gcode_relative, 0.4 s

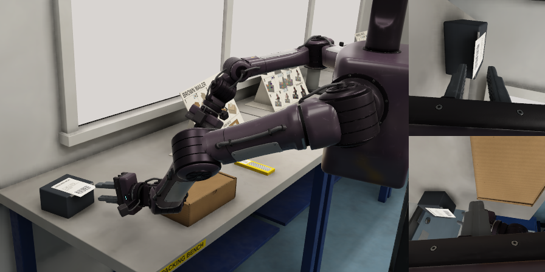R 586 -131 184, 32 47 -82, -95 20 -25, 0. L 738 114 91, 98 -2 -21, 21 0 98, 30. Base. Camera -32 1074 737, 40 -85 -36, -90 -44 4

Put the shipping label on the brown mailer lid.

T1 G91 G1 X1.6 Y-0.7 Z-1.8
T2 G91 G1 X3.0 Y-2.8 Z-0.6
